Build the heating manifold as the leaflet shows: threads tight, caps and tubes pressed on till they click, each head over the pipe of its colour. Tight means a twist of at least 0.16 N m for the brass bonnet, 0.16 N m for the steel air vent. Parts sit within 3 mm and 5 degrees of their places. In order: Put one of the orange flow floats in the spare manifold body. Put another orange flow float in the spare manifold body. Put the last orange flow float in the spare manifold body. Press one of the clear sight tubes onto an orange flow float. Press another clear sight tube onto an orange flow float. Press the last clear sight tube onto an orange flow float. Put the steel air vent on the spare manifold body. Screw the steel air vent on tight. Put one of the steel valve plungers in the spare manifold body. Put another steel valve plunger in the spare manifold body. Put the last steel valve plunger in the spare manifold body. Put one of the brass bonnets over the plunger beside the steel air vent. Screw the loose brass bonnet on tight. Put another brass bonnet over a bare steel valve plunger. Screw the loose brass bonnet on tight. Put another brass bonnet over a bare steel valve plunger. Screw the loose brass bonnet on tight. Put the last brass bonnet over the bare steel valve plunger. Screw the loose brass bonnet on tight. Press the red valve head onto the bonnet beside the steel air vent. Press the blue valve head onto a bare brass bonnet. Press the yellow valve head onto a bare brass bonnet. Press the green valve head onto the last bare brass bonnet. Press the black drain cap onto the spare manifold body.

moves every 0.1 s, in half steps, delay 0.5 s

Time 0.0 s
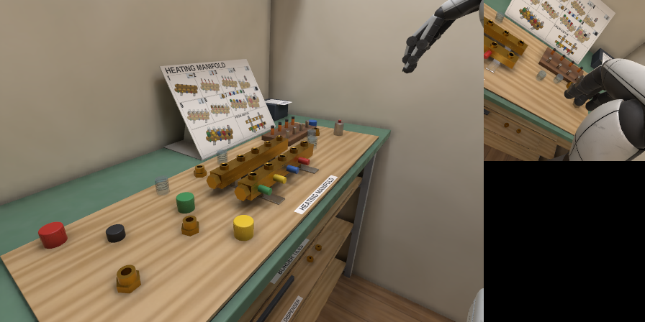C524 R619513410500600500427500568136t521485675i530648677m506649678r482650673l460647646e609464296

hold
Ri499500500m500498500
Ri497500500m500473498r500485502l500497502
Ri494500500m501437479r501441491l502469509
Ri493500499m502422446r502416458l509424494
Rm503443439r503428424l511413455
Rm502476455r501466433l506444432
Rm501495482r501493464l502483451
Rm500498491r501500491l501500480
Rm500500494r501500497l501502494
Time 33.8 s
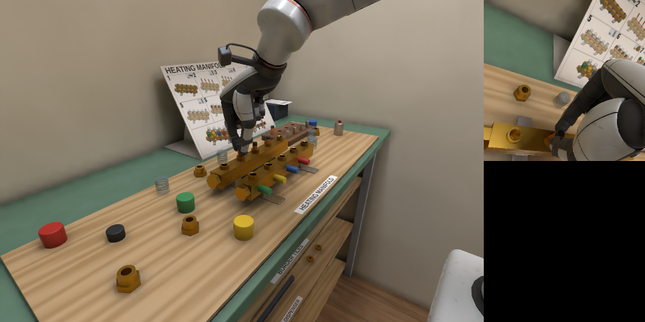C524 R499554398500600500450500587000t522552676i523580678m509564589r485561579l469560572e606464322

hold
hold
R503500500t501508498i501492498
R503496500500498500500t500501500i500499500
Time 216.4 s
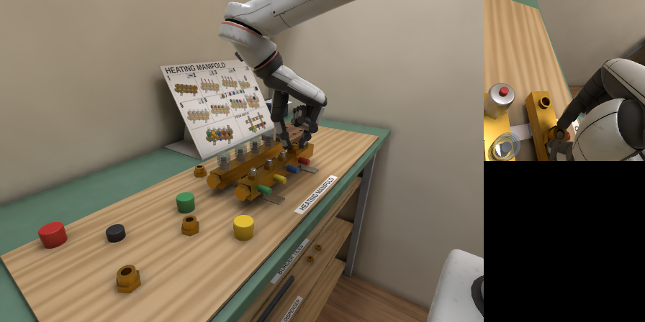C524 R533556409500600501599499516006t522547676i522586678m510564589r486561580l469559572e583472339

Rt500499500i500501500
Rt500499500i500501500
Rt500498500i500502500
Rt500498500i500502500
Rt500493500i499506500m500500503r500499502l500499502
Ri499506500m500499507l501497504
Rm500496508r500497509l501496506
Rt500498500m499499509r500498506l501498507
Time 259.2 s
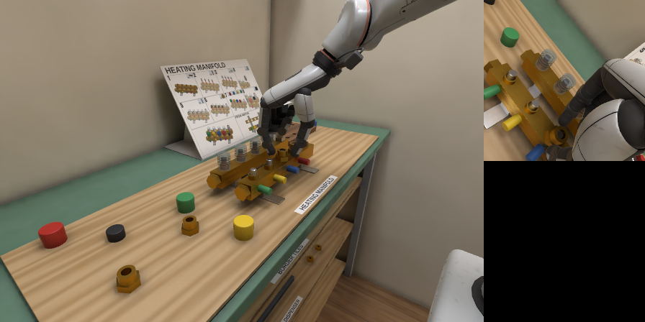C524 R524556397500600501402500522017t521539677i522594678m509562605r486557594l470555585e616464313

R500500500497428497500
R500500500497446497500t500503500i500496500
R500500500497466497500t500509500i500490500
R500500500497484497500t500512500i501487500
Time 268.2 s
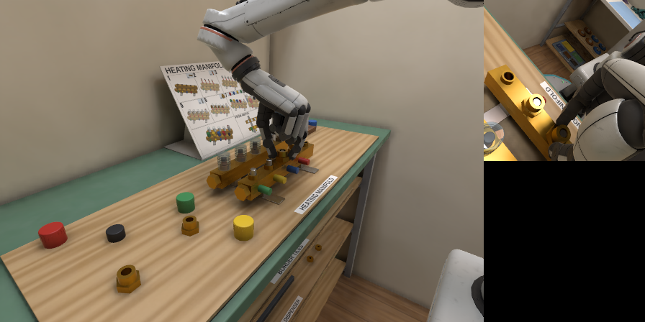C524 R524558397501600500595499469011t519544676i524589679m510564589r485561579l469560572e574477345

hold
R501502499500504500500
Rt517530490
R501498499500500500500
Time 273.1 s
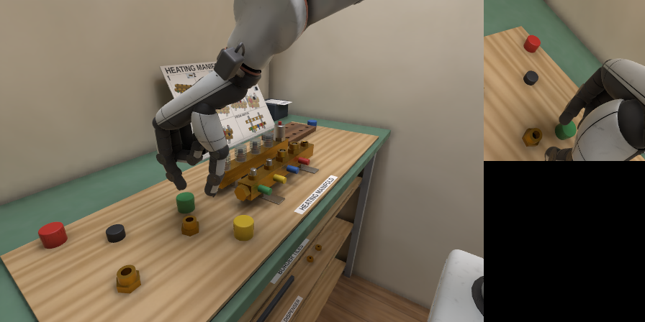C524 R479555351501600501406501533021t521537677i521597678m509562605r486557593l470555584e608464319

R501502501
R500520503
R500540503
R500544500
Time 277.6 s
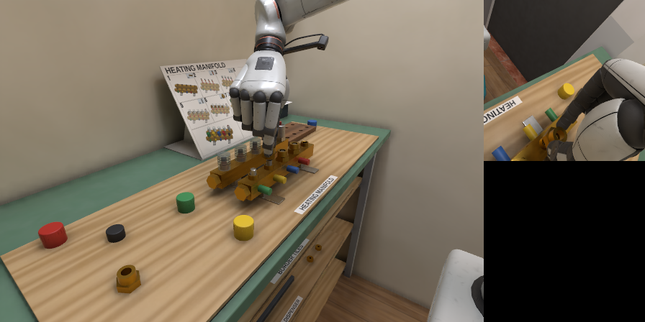C524 R515550385499600499474499403007t521546677i522585679m510564590r486561580l469560572e588471344

R501508499
R501508499
R501508499
R503508500
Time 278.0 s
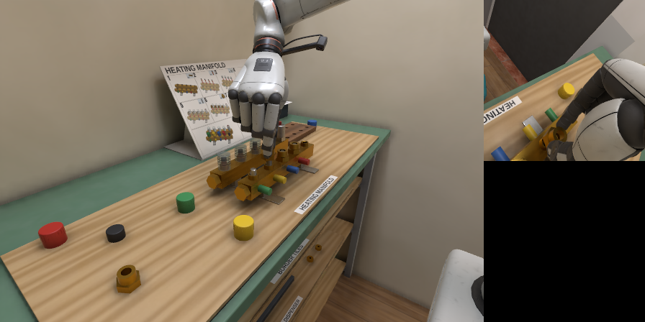C524 R514550385500600499474499403007t521546677i522585679m510564590r486561580l469560572e588472344

R501508501
R501508499
R501510499
R503508497
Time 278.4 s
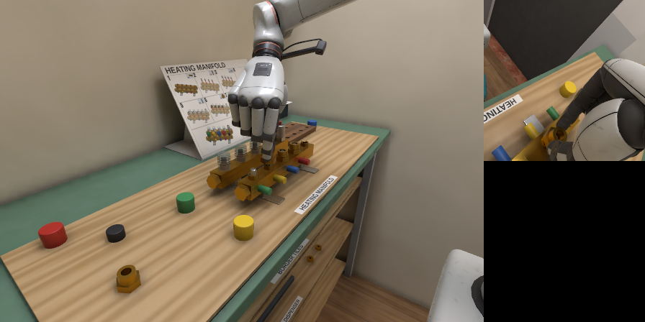C524 R514553385500600499474499403007t521546677i522585679m510564590r486561580l469560572e588472345

R501498499
hold
hold
hold
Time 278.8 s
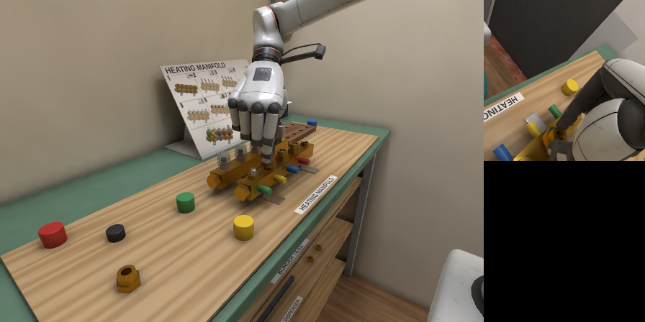C524 R514555385500600499474499403008t522545677i522584678m510564590r486561580l469560572e587472345

hold
Rt501521493m500500499r500501499
hold
R503500500500510500500t501522493i503480493
R504500501501526499500
R504502501503542500500
R504502501503556500500
R504500501501570501500
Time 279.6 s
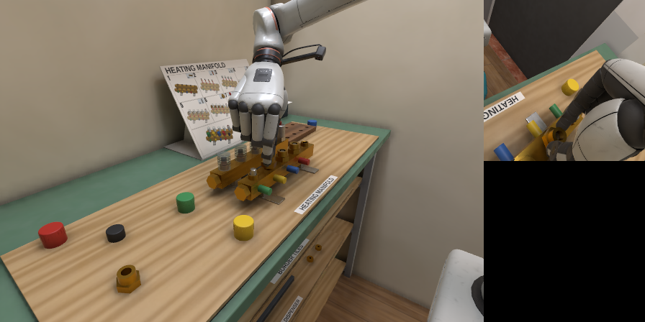C524 R514555385500600499474499403008t522545677i522584678m510564590r486561580l469560572e587472345

R504500501501586501500
R504500501503592503500
R504500501503588503500t505522494i504479493
R507500501503582503500
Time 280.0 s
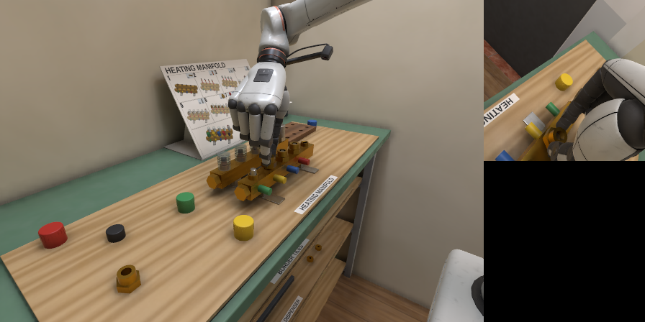C524 R514555385501600499457500410008t520545677i522584678m510564589r486562580l469560572e591470342

R506500500504570501500
R505502497504560501500
R505502497504554501500
R505502497503554500500
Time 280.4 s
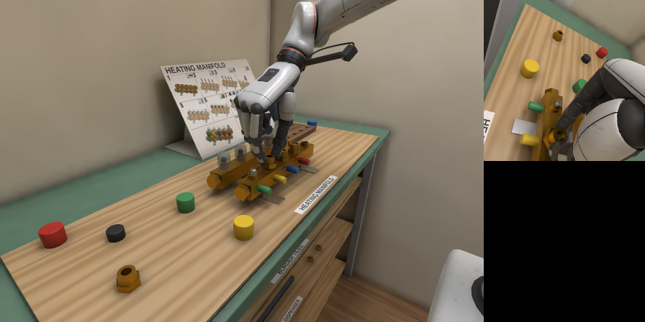C524 R514555385501600499413500450008t519545677i522584678m510564589r486562579l469560572e603465330

R504502498503546500500
R503502497503542500500
R504502496501540499500
R503502497501540499500t506521494
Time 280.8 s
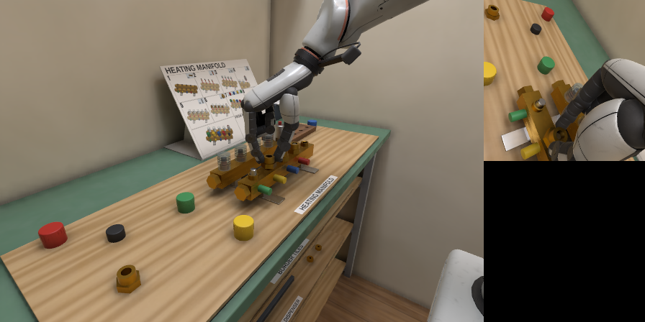C524 R514555386500600498400500502007t519546677i523584679m510564589r486562579l469560572e613464317

R503502497501542499500
R503502497501542499500
R503502497500542497500
R501502496500542497500
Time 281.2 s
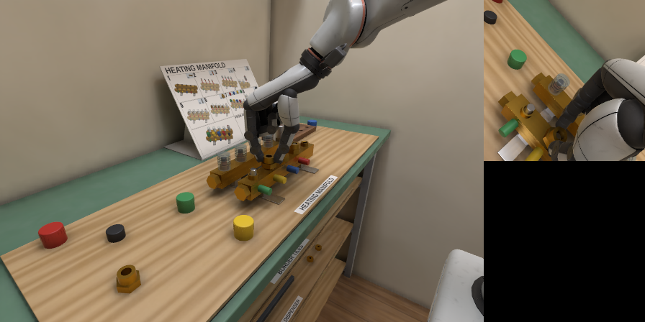C524 R515555386499600499407500538007t520546677i523585679m510564589r486562579l469560572e620464311

R501502496500542497500
R501502496500546497500
R501502496500556497500
R501502499501562499500
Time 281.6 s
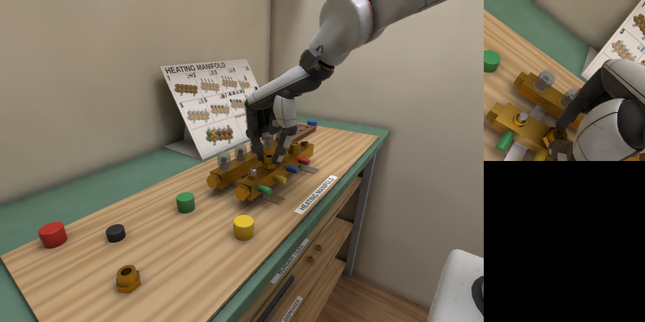C524 R515555386499600499423499564007t520546677i523585679m510564589r486562579l469560572e624465309

R500502497500570497500
R500502497498584496500
R499502499498598496500
R499502499498602496500
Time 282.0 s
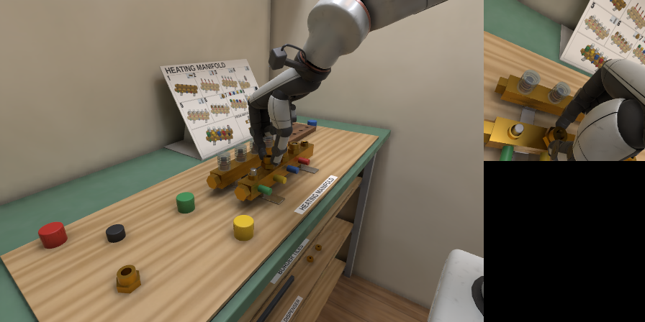C524 R515555386499600499448500586007t520547677i523585679m510564589r486562579l469560572e624464311

R499502499498602496500t506521494
R499502499498602496500
R499502499497602497500
R499502501497604497500
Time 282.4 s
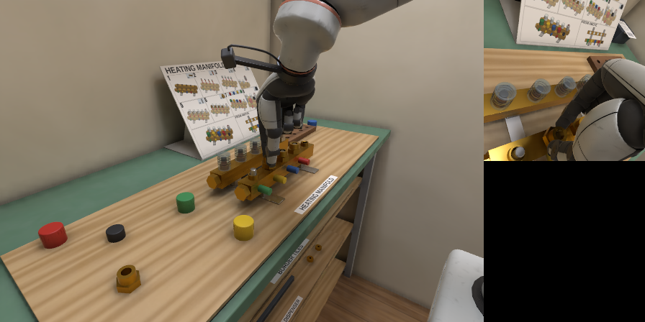C524 R515555386498600500501500600007t521546677i523585679m510564589r486562579l469560572e614464317

R499502501497602497500
R499502501497602500500
R500502503497602500500
R500502503497602500500
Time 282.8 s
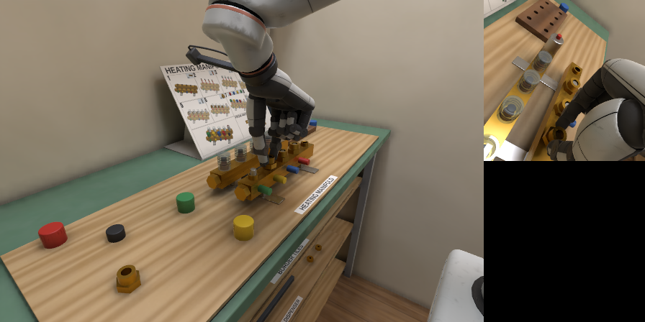C524 R515555385499600501570500571007t522546677i523585679m510564589r486562579l469560572e591467325

R500502503497596500500
R503502503499574501500
R503500503499552501500
hold
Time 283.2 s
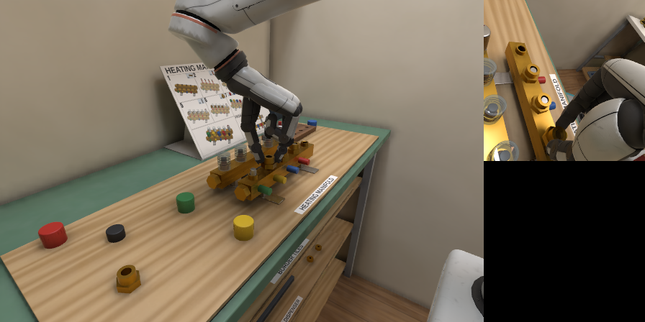C524 R515555385500600501600500501007t523546677i523585679m510564589r486562579l469560572e575474336

R503500503499506501500
hold
hold
R503498500
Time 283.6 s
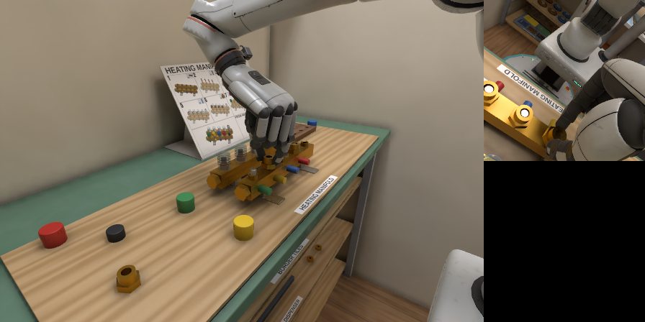C524 R515555385501600501578500437007t523546677i523585679m510564589r486562579l469560572e571479345

hold
hold
Rt502521493
R503498500
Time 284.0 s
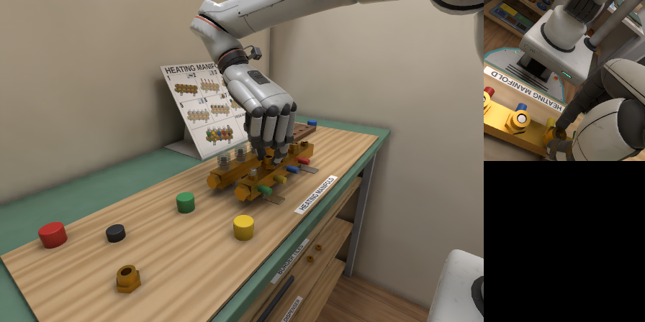C524 R515555385501600500571500429007t523546677i523585679m510564589r486562579l469560572e571479346

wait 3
R504500501500506500500t502517495i502482494
R503500503500510500500t501506498i501493498
R503500503500504503500t501500500i500501500
R504500501500492503500t501499500i500501500
R504498501500468500500t501498500i500502500
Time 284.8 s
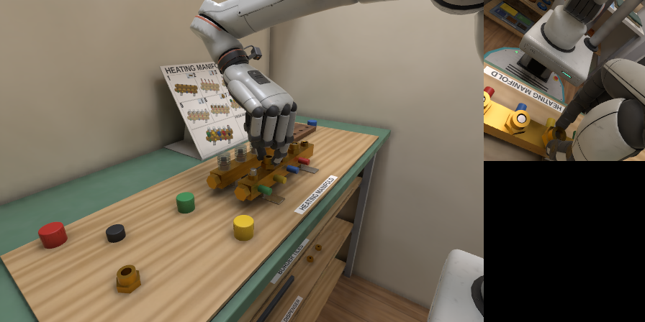C524 R515555385501600500571500430007t523546677i523585679m510564589r486562579l469560572e572479346

R501498501500442500500t501498500i500502500
R501498499500418500500t500496500i499505500m500499502r500499501l500499501
R503498500503400500500t499494500i498508499m500498507r500497504l501498505
R501498499503390500500t499496500i499506499m500499505r500495506l500498504
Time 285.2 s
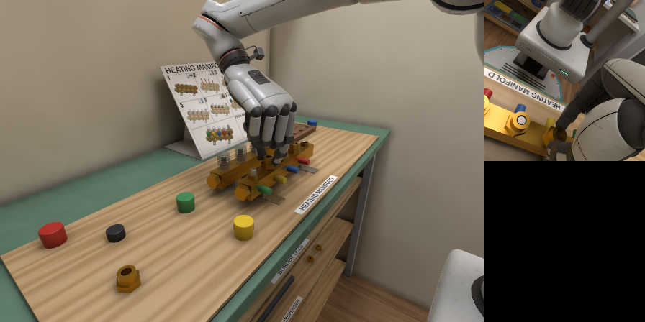C524 R515555385500600500568500427008t522545677i523586679m510564589r486562579l469560572e572479347

R500496497501392499500t499499499i499502499m499499510r500498509l501498508
R501496499501392499500m499500506r500499506l500499505
R501496499503392500500m499501506r500500504l500500504
R501496499501392501500m500500503r500500503l500500502
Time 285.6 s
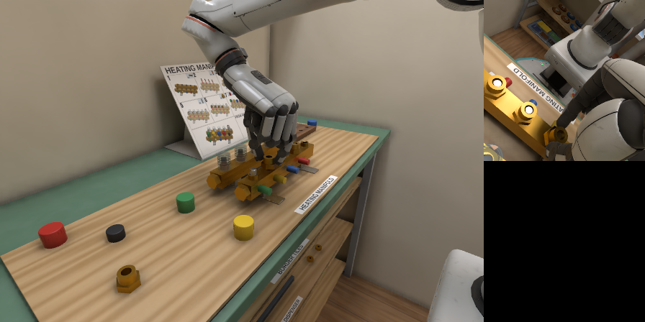C524 R515555385499600499591500459013t523542677i523589679m510564589r486561580l469560572e571478342

R501496499501392501500m500500503r500500503l501500502
R503496497503394503500m500500503r500500503l501500502
R503494497502398504500m500500503r500500503l501500502
R503496497500402503500m500500503l500499501
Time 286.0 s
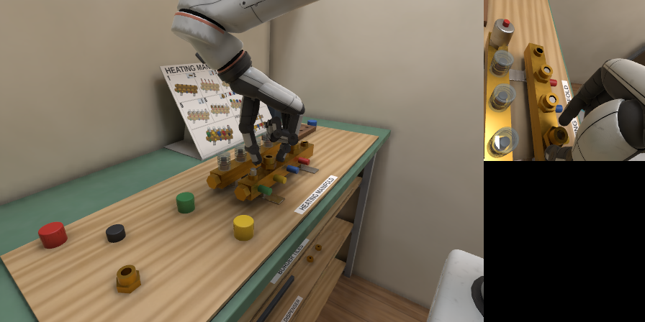C524 R515556386500600499592500540018t522539677i522595678m509562599r486557589l469557580e581471331

R501496499502408504500r500500501l500499501
R501496499502418504500i500499500
R503496500500438506500
R503496500499448504500l501500501
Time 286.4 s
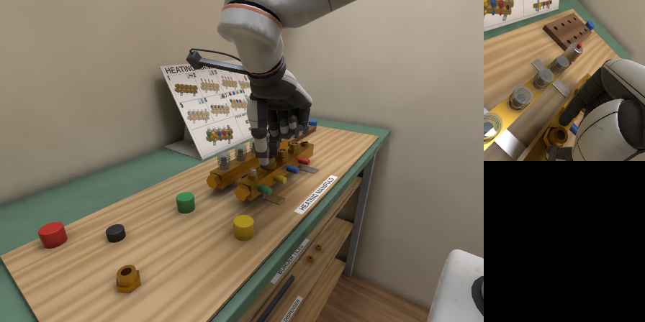C524 R515556386501600499533500594018t522539676i522595678m509562603r486557592l469557583e602464321

R503496500500454503500
R501498501500454503500
R501498501499456504500
R501496501499458504500
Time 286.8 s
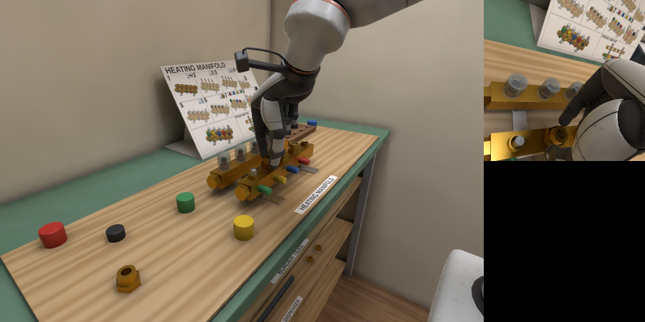C524 R515556385502600500465501594017t522539676i522594678m509562605r486557594l469556584e620464314

R500496500500460503500
R500498500499460501500
R501498501499460501500
R501498501497456503500
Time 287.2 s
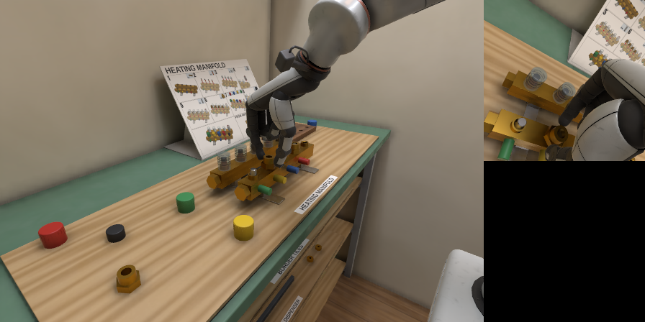C524 R515556385502600500433501574017t522539676i522594678m509562605r486557594l470556585e624465311

R500500500497454503500
R499498501499452501500
R500498500499450501500
R500498500496448502500
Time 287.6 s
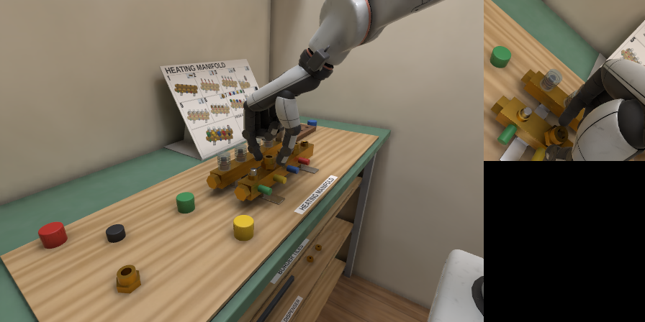C524 R515555385502600501413501549017t522539676i522594678m509562605r486557594l470556585e622464310

R500500500497438500500
R501500501497430500500
R501498501497422500500
R500498500496414499500
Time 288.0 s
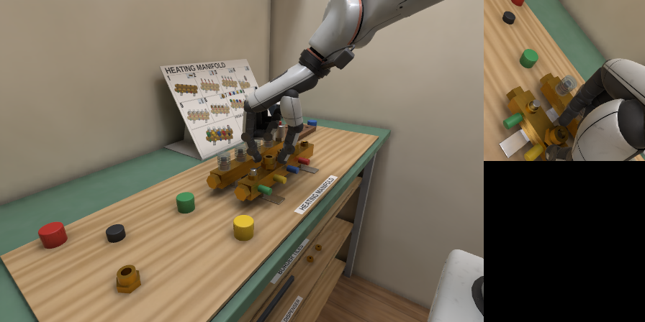C524 R515555385501600501401501516017t522539676i522594678m509562605r486557594l470556585e617464313

R499500501497410497500
R499500501497422497500
R500500500497442497500t500501500i500497500
R501500499497464497500t499507500i500491500
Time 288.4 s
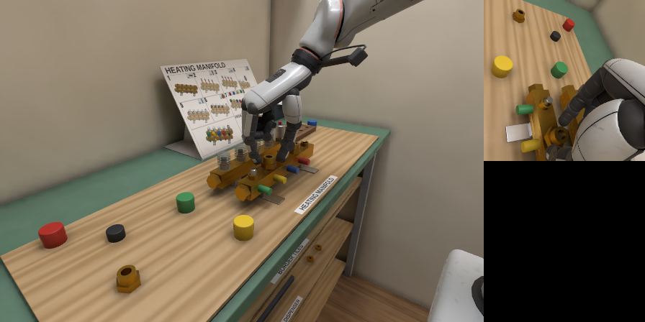C524 R515555385500600502404500471017t522539676i522594678m509562605r486557594l470556585e609464323

R500500500497482497500t500511500i501488500
R500498500497492497500t499511501i500494500
R503498500500500497500t500499500i500497499
R503500500499526499500t501506497i502490496m500500497r500500497l500500498
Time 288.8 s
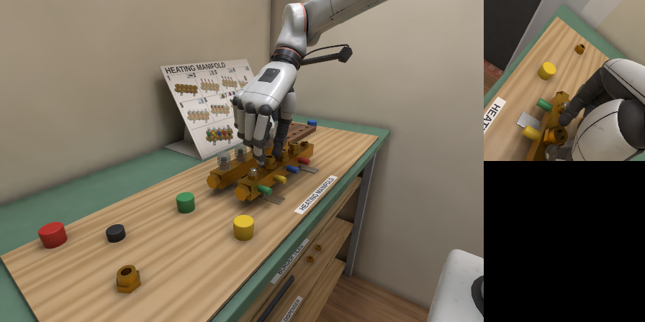C524 R515555385499600502440501420017t522539676i522594678m509562605r486557594l470556585e596467337

R501500499499554499500t502512495i503482494m500499495r500500496l500500496
R503498500500576500500t502518494i503480493r500500496l501500496
R503498500501590501500i503482494m500500495r500500496l501501496
R504498498503590503500t503519495i503481494m500500495r500500496l501501496
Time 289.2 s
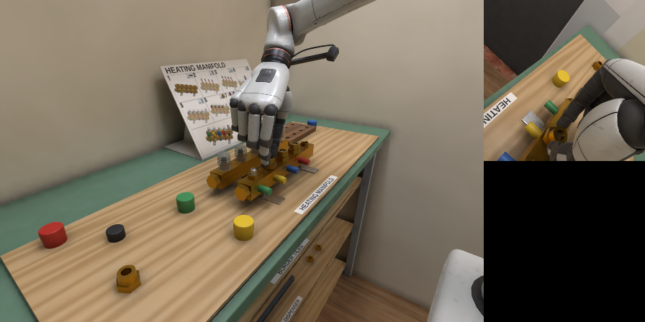C524 R515555385499600500456500410008t521546677i522587679m509562605r486557594l470556585e592470342

R506498500503584503500t503519494r500500496
R506498500503578503500m500500496r500501496l500501497
R504498498503568503500m500500496r500501496l500501497
R504498498504556501500
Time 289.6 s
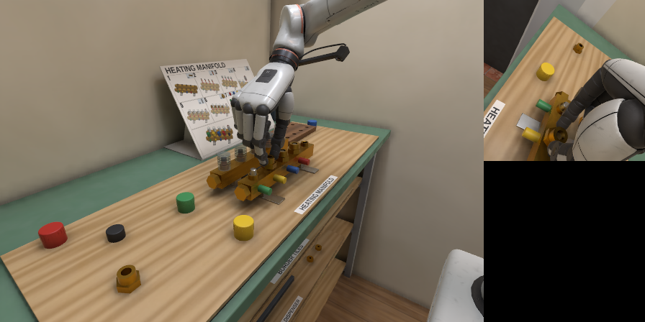C524 R514556385501600499427500431006t521546676i522585678m509561601r486557590l470556581e598467336

R504498498503550500500t504517495m500500496r499501496l500501497
R504498498503548500500
R504498498503550500500m500501497r499501497l500501498
R504498498503546500500m500502498r500502498
